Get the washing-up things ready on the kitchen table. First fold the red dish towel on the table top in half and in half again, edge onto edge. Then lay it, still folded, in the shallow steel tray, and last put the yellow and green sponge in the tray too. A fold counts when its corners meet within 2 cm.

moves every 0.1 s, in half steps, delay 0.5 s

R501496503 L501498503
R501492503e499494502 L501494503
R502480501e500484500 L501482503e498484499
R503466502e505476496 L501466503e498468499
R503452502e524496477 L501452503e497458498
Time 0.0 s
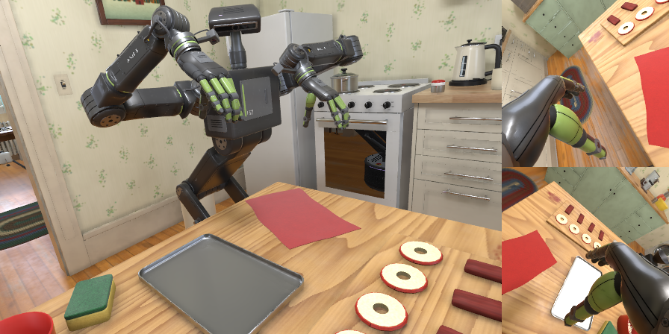C518 R482525415499600500572501430096t515488623i521606624m504606625r487607622l472604602e404516453 L550547471500600500428500570096t515512623i521394624m504394625r487393622l472396602e591497541

R503444502e539508465 L501446503e497454498
R503448502e525486480 L500452500e497456498
R501456503e505466496 L501458503e497460498
R500460504e501466498 L500462504e499464497
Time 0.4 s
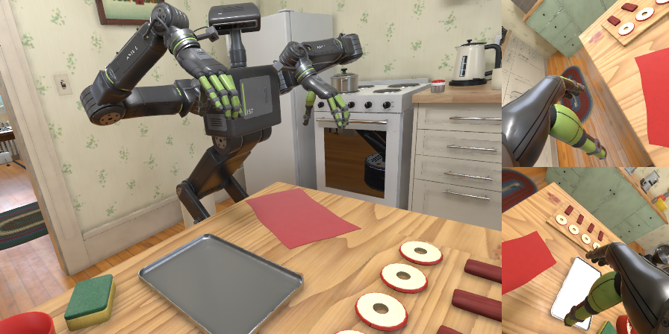C518 R482524415500600501572501430096t515488623i521606624m504606625r487607622l472604602e404515453 L550546471500600500428500570096t515512623i521394624m504394625r487393622l472396602e591496541

R500456504e500460500 L500458504e499460497
R501454503e496452502 L501456503e498456496
R502452501e496450502 L501454503e497454498
R503458502e491450506 L501460503e498460496
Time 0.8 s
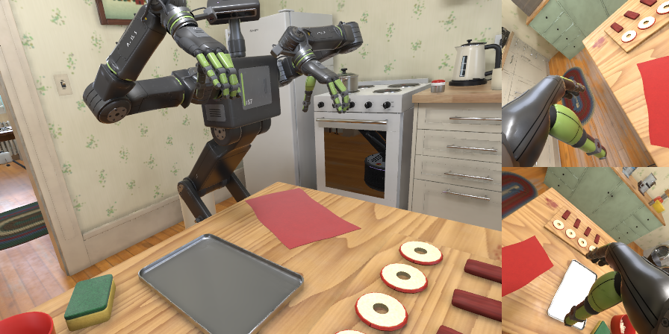C518 R482512415500600501572501430096t515488623i521606624m504606625r487607622l472604602e409513448 L550534471500600500428500569096t515512623i521394624m504394625r487393622l472396602e590486541

R501470503e456406539 L500472504e500466496
Re460426536 L498488503
hold
hold
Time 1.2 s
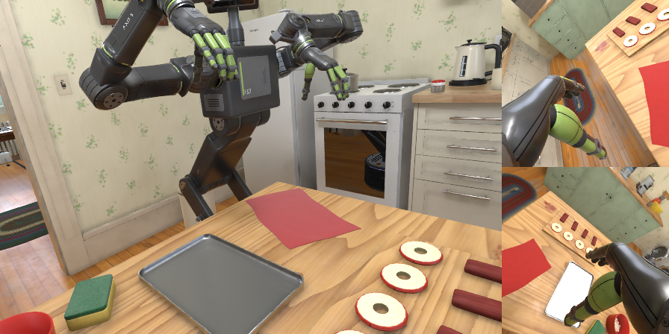C518 R482503415499600501572501430096t515488623i521606624m504606625r487607622l472604602e409504448 L550525471500600500428500570096t515512623i521394624m504394625r487393622l472396602e591478541

L502494501
hold
hold
Lr500503501
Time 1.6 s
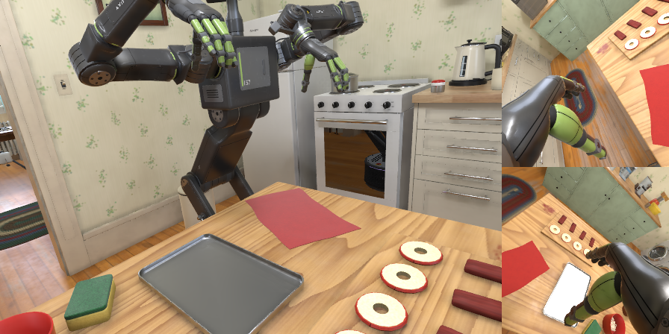C518 R482499415499600501572501430096t515488623i521606624m504606625r487607622l472604602e404489453 L550521471500600500428500570096t515512623i521394624m504394625r487393622l472396602e591470541

Li501500500m501500500r500525500l501510505
Li502500500m502500500r501555484l504540505
Li502500500r502558458l507562483
Lr502536448l506550456
Lr501511463l503522457
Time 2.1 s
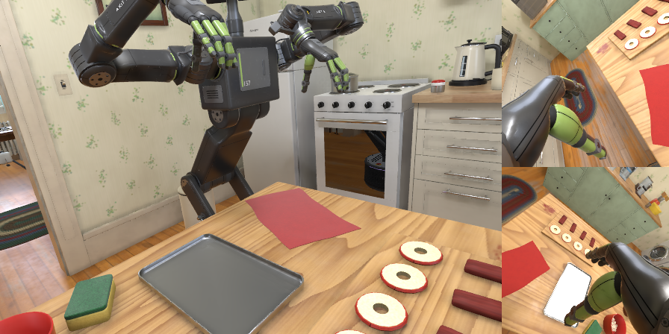C518 R482499415499600501572501430096t515488623i521606624m504606625r487607622l472604602e404490453 L550521471500600500428500570096t515512623i521394624m504394625r487393622l472396602e591471541

Ll500501478
Lr500499497l500500494
Lr501500499l501500498
Rr500498500 Ll501500498
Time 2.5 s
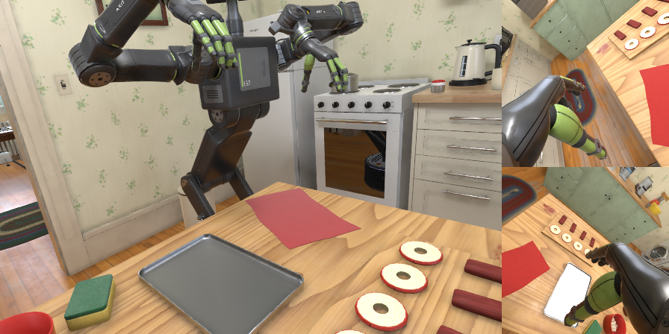C518 R482499415499600501572501430096t515488623i521606624m504606625r487607622l472604602e404490453 L550521471500600500428500570096t515512623i523395624m506394625r488449603l476440605e591471541

Ri501500500m501500500r500475500l501490505 Lr500500499l501500498
Ri502500500m502500500r501445484l504460505
Ri502500500r502442458l507438483 Ll500500499
Rr502464448l506450456
Rr501489464l503478457
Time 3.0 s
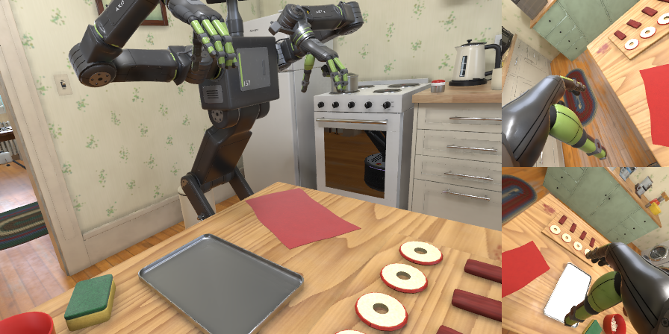C518 R482499415499600501572501430096t515488623i521606624m504606625r487607622l472604602e404490453 L550521471500600500428500570096t515512623i523394624m506394625r490460567l479462563e591471541

Rr501499485l500499478 Ll500499499
Rl500500494
R502502504t500506501i500491501m500493500l500501496e491484511 L498502503500502500500t500494501i500509501m500507500
R504528512t500512501i500485501m500488500e472452537 L492518505500512500500t500488501i500515501m500512500
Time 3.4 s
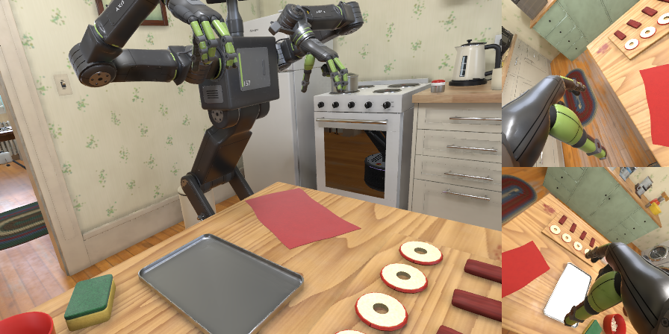C518 R482499415499600501572501430096t515488623i523605624m506606625r488551603l476560605e404490453 L550521471500600500428500570096t515512623i523394624m506394625r490460566l479462561e591471541

R504554519501498503500t500513501i501487500m500488500e461444551 L487532509502522501500t500487501i501513500m500512500
R503572525t500513500i501489500m500488500e467456548 L484542511502530501500t500487500i501511500m500512500
R504590527502498501500t500513500i500488500m500488500 L483550508501534503500t500487500i500512500m500512500
R505600529502496501500t500513500i500489500m500488500 L481554507501534503500t500487500i500511500m500512500
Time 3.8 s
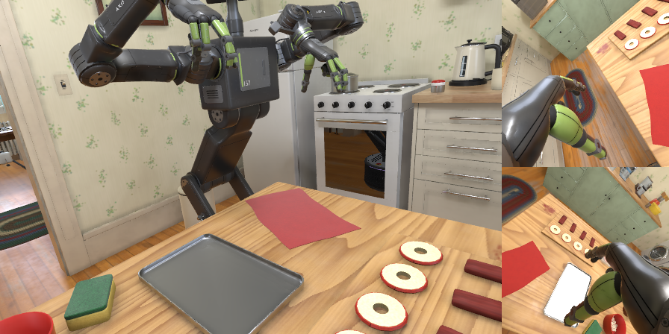C518 R482499415499600501572501430096t515488623i523606624m506606625r490540567l478539563e404490453 L550521471500600500428500570096t515512623i523394624m506394625r490460566l479461560e591471541

R505602529502496501500t500505500i500495500m500494500 L481554507502534501500t500495500i500505500m500506500
R505602529502498501500t500503500i500497500m500495500 L480554509502536501500t500497500i500503500m500505500
R505602529503498502500t500499500i500499500m501500500 L479552510503536502500t500501500i500501500m501500500
R506602532503496502500t500511499i499494499m500494499r500500498l501500499 L480552509503536502500t500489499i499506499m500506499r500500499l500500499e508528505
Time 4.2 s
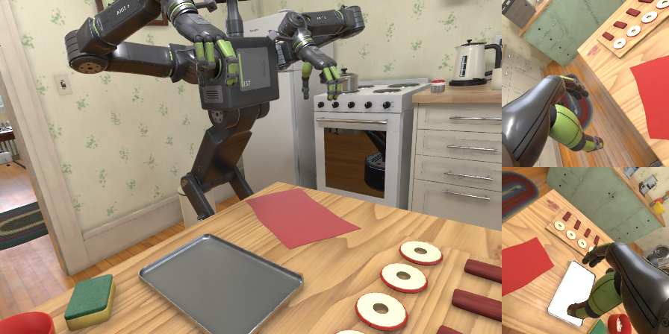C518 R483510418498600501572502431073t515502624i524589625m506592625r490540567l478539560e398480461 L548527472500600501439499579073t515498624i524411625m506408625r490460566l479461560e593475542

R506602532t500503500i500499500m500498500r500500499 L480552509502536501500t500497500i500501500m500502500r500500501l501500500
R506602535501498503500t501513498i500494499m500492498r500500499l500500499 L479554508502536501500t501487498i500506499m500507498r500500499l500500499
R507598538501498503500t500497500i500503500m500501500r500500501l500500501 L479556508502536501500t500503500i500497500m500499500r500500501l500500501
R511594545l500500501 L477562507502534501500
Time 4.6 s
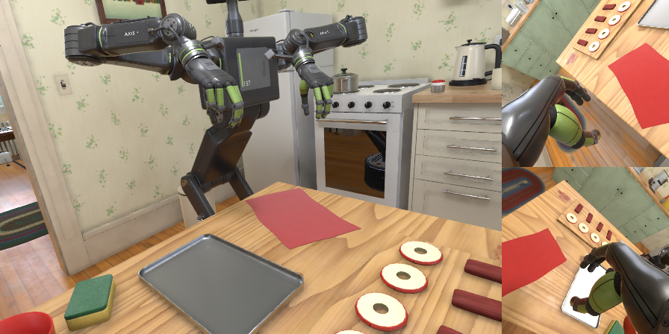C518 R484532424497600502574504433052t515513624i524579625m506581625r490540567l478539560e396477465 L544539473499600503462497592052t515487624i524421625m506419625r490460566l479461560e596483543

R514588556500498500500i500504501m500503501 L474568507503534499500i500496501m500497501
R516580567 L470576502503532499500
R520572577499498502500 L465584499500528500500e479544477
R522560578 L464586496500520500500
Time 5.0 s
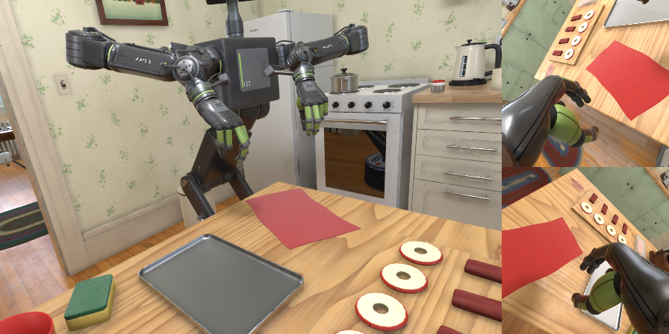C518 R485555431495600504575507435040t515520624i524575625m506576625r490540565l479539559e398481461 L539551475499600506488494599040t515480624i524425625m506424625r490460566l479461559e598490544

R522548573 L468578494500510500500
R518536564 L474564493
R517524558 L478552493
R512512541 L486534496
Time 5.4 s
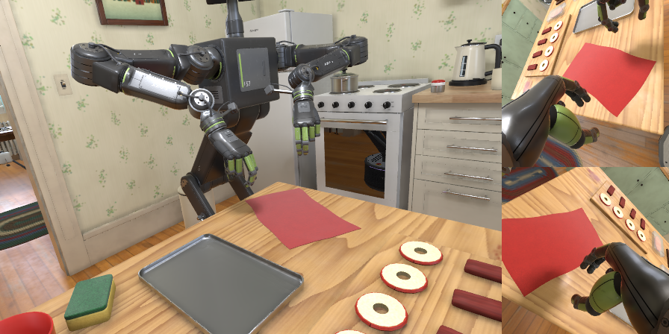C518 R488574442494600505576508436046t515516624i523578625m506578625r490540566l479539560e402491455 L534566475501600508513492599047t515484624i523422625m506422625r490460566l478461560e597499542

R506504520 L493514500
R501500506
L501498503
hold
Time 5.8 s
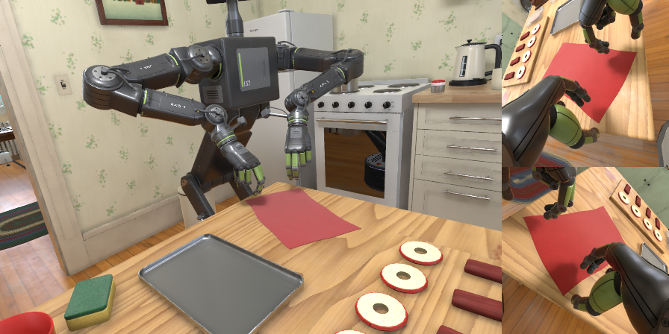C518 R492585456494600505577508436047t515516624i523578626m506578625r490540566l479539560e409505450 L528582474502600508522491597047t515484624i524422626m506422625r490460566l478461560e591510538

hold
hold
R501496503 L501496503
hold
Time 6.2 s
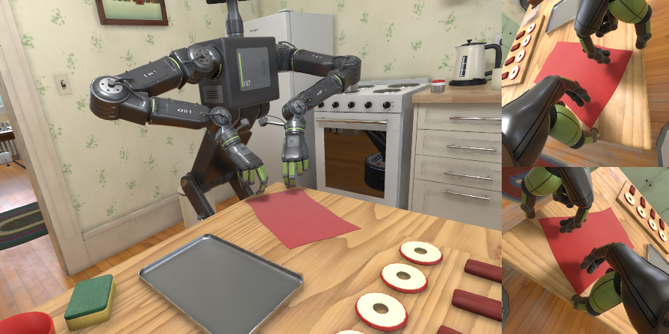C518 R494588463494600505577508436047t515516624i523578626m506578625r490540566l479539560e411511449 L525588473502600508522492597047t515484624i524422626m506422625r490460566l478461560e589514536

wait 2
R498500503 L501500503
R497502505 L501504503
R498504506 L499508502
R500504504 L499510502
R497506505 L499510502
R497506505
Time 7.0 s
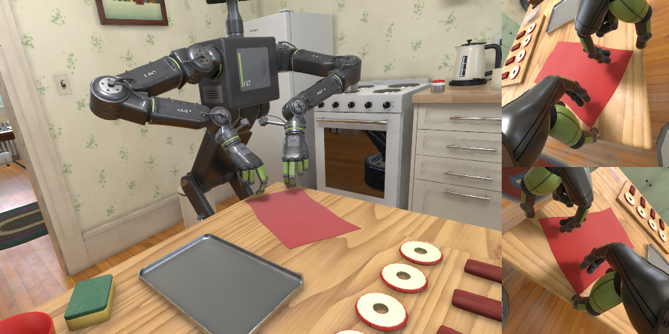C518 R494588463494600505577508436047t515516624i523578626m506578625r490540566l479539560e411511449 L525588473502600508522492597047t515484624i524422626m506422625r490460566l478461560e589513537

R498508506 L499500502
R498508506 L499500502
R500508504 L501504503
R501506503 L501506503
